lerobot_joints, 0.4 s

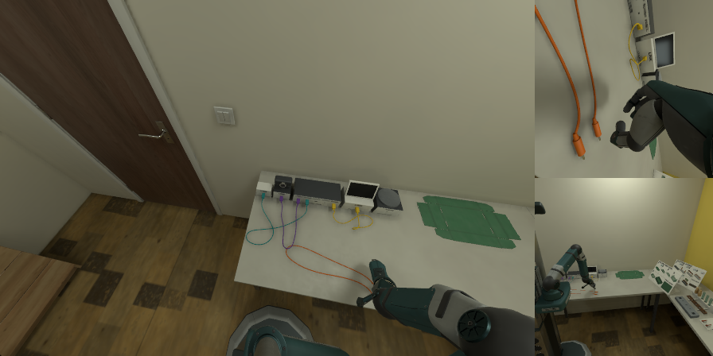R joints -58 54 118 -37 -49, 351 432 51, 53 -1 -85, -9 99 -6, 11, tips 17 28 106, 18 65 107, 6 44 74. Torso joints 735. Base. Head 100 54. Camera -72 245 877, -10 58 -81, 98 17 0
{"j1.pos": -57.8, "j2.pos": 53.8, "j3.pos": 118.4, "j4.pos": -36.6, "j5.pos": -49.2, "grip.pos": 12, "thumb_x.pos": 17.2, "thumb_y.pos": 28.3, "thumb_z.pos": 105.9, "index_x.pos": 17.5, "index_y.pos": 65.1, "index_z.pos": 107.0, "middle_x.pos": 6.4, "middle_y.pos": 43.6, "middle_z.pos": 73.8, "t1.pos": 735.3, "forward.pos": 0.0, "left.pos": 0.0, "turn_left.pos": 0.0, "pan.pos": 100.0, "tilt.pos": 54.1}

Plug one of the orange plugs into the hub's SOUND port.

{"j1.pos": -55.8, "j2.pos": 54.1, "j3.pos": 120.2, "j4.pos": -39.2, "j5.pos": -41.3, "grip.pos": 13, "thumb_x.pos": 16.9, "thumb_y.pos": 27.8, "thumb_z.pos": 106.3, "index_x.pos": 16.9, "index_y.pos": 66.1, "index_z.pos": 107.2, "middle_x.pos": 6.3, "middle_y.pos": 43.7, "middle_z.pos": 74.5, "t1.pos": 735.3, "forward.pos": 0.0, "left.pos": 0.0, "turn_left.pos": 0.0, "pan.pos": 100.0, "tilt.pos": 54.1}
